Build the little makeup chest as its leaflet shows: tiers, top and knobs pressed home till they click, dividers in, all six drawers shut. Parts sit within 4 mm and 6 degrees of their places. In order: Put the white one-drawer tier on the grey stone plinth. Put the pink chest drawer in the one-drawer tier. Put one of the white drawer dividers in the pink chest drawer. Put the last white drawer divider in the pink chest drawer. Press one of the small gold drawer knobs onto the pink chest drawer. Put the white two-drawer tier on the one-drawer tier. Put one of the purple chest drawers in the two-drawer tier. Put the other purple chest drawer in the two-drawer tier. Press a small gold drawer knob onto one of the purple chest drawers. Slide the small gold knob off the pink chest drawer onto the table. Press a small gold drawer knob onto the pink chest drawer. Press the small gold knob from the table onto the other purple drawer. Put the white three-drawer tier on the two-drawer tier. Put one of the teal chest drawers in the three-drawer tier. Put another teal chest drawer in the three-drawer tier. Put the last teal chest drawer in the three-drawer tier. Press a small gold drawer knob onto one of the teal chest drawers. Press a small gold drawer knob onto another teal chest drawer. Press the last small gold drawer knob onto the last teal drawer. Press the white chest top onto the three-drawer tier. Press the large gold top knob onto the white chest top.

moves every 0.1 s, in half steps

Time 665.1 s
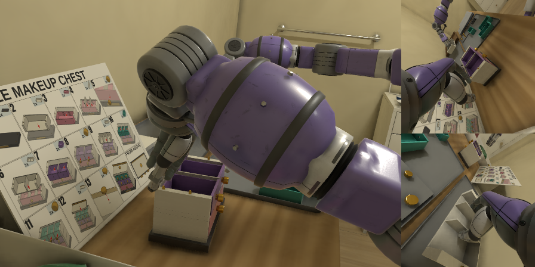C519 R508584555461591512470500405050t516514624i521579625m504579625r488579621e601535553 L492566390467594510471500404030t515476625i521431625m504431625r487430622e560544337

R504484464
R506476448500498500500t499535491m501489498e518484512
R508472440
R508470432500498500500
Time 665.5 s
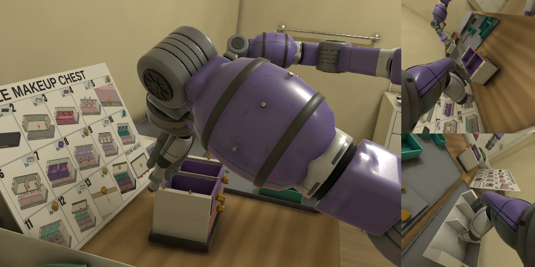C519 R509581546461591512470500404050t515514624i521579625m504579625r488579621e604533555 L492566390467594510471500404030t515476625i521431625m504431625r487430622e560545337

R508470432500498500500
R504472429
R502474429498498500500e496482499
R503476423498496500500
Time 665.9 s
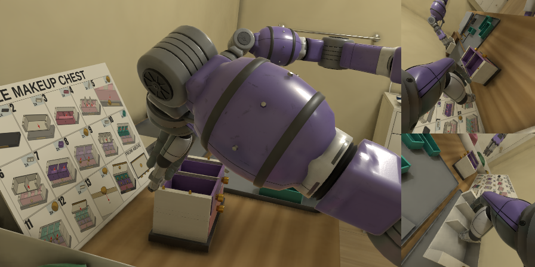C519 R510574529462592512472501404050t514514624i521579625m505579625r488580621e605530555 L492566390467594510471500404030t515476625i521431625m504431625r487430622e560545337

R505476423
R505478423500496502500
R503482425
R500486418500498500500t502535491e476482486
